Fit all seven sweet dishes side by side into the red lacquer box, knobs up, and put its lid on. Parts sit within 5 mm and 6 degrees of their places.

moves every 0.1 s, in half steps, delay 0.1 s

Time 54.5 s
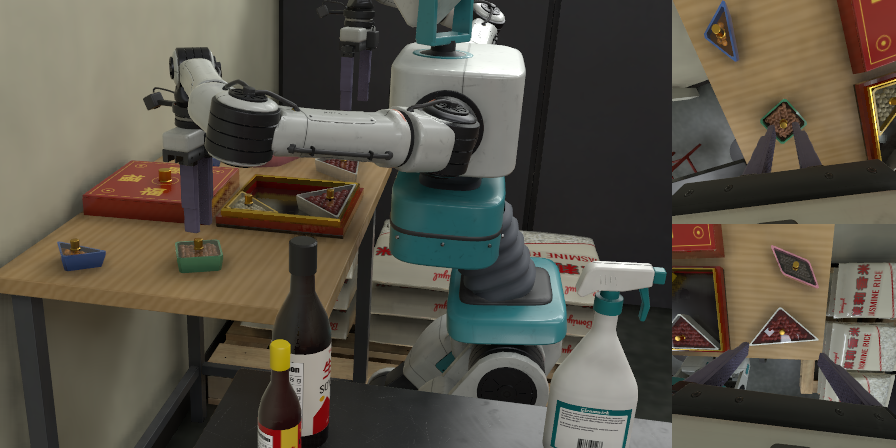C521 R512599707499600496531504595128e584553722 L445621565500600500534500594031e472560495

R502526503497506500500e502532506
R497526500e493534508 L500500500
R496524498500502500500e491534507
R495524496500502500500e488530507
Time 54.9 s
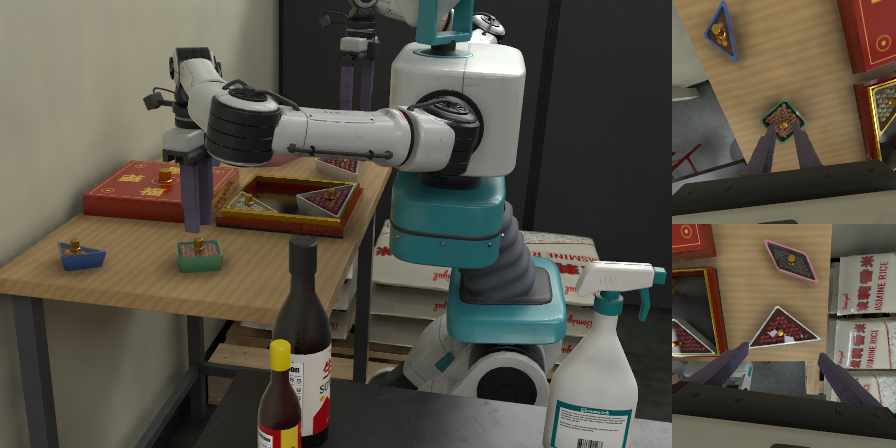C521 R512605708499600494535506593128e584561723 L445621565500600500534500594031e472560495

R494522495e485528507
R491518495502500499500e481522508
R491518495e482516506
R488514494502500499500e483514508
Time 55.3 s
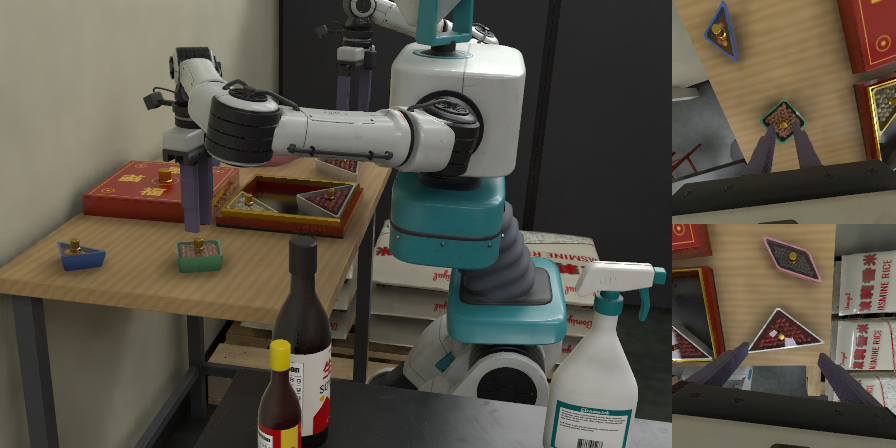C521 R511610707499600494536506593128e582567725 L445621566500600500534500594031e472560496

R489512496504500499500e482510506
R489510496504498499500e484508505
R492506496504498499500e486506505
R493504498e488506504
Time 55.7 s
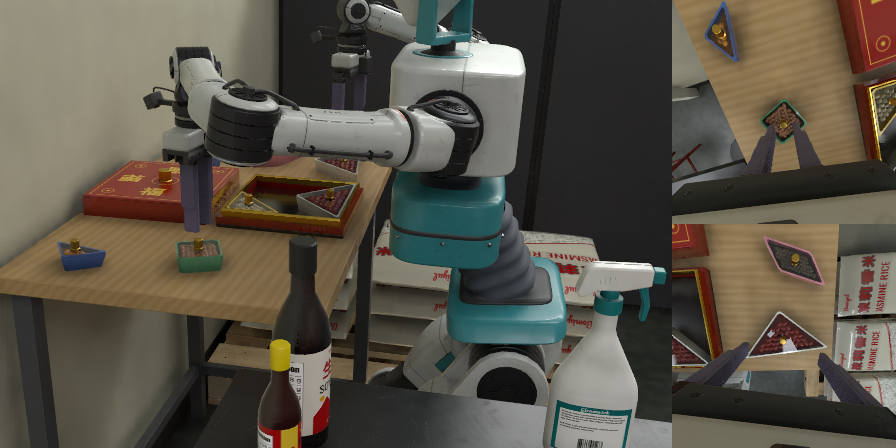C521 R508613706500600497536503593128e578570726 L445621566500600500534500594031e472560496

R494504499503498500500e490506503 Le498492501
R494504499503498500500
R496502498503500500500
hold
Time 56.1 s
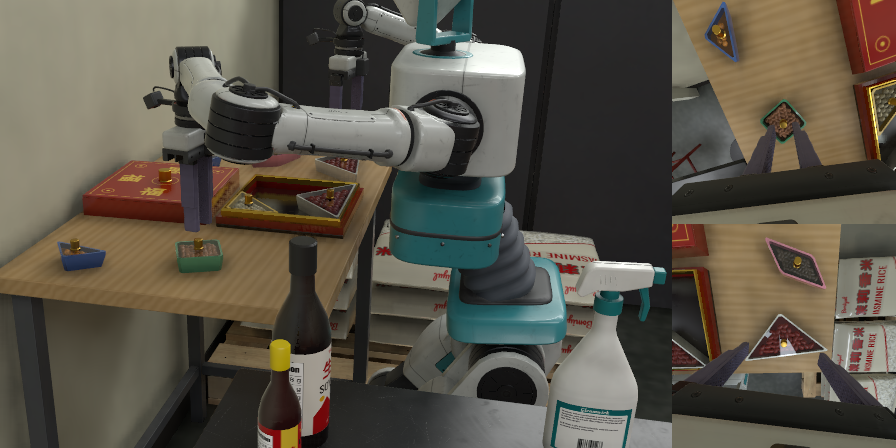C521 R507613705500600499535501594128e575571726 L445621566500600500534500594031e472559496

hold
R500512500500500500471
R500526500500500500460
R501538502500500500460
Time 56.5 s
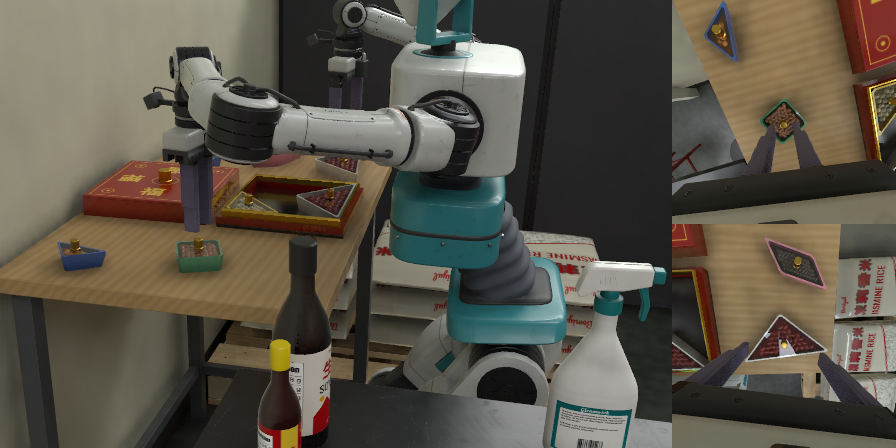C521 R507615705500600500535500594128e575571726 L445621566500600500534500594031e472559496

R500542500500500500460
R500540500500500500460
R497532500500500500460
R499526498500500500460
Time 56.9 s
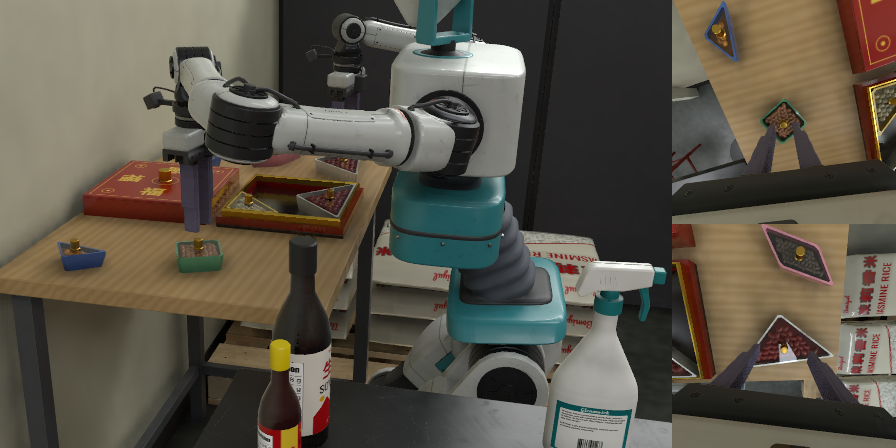C521 R507622705501600500535500594088e578571726 L445621566500600500534500594031e472559496

R500520500500500500460
R500512500500500500473
R500508500
hold
